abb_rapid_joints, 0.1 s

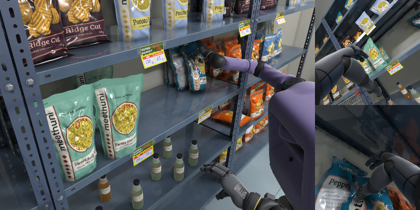R joints 74 86 -47 111 -8 -79 94, 545 -625 1165, 65 -67 -36, 2 -45 89, 63, tips 17 0 105, 26 78 107, 7 78 107. L joints 52 71 -49 121 -57 -5 132, 565 218 974, 63 -56 -53, -42 33 -85, 83, tips 17 11 104, 26 -92 107, 7 -92 107. Torso joints 217. Camera 732 795 1547, 0 -89 -46, -100 0 -1
T_ROB_R: MoveAbsJ [74.3,86.0,-47.1,111.5,-8.5,-79.0,94.3], vmax, fine, tool0;
T_ROB_R: g_MoveTo 63.1;
T_ROB_R: Set_thumb [16.8,-0.4,105.4];
T_ROB_R: Set_index [26.3,78.3,106.8];
T_ROB_R: Set_middle [7.2,78.3,106.8];
T_ROB_L: MoveAbsJ [52.3,71.0,-48.6,121.1,-57.0,-5.0,132.2], vmax, fine, tool0;
T_ROB_L: g_MoveTo 82.6;
T_ROB_L: Set_thumb [16.8,10.8,104.2];
T_ROB_L: Set_index [26.3,-91.8,106.6];
T_ROB_L: Set_middle [7.2,-91.8,106.6];
Set_torso [217.1];

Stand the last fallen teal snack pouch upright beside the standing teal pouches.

T_ROB_R: MoveAbsJ [74.3,86.1,-47.0,111.7,-8.4,-79.1,94.2], vmax, fine, tool0;
T_ROB_R: g_MoveTo 60.6;
T_ROB_R: Set_thumb [17.7,1.9,105.8];
T_ROB_R: Set_index [26.3,78.4,107.0];
T_ROB_R: Set_middle [7.2,78.4,107.0];
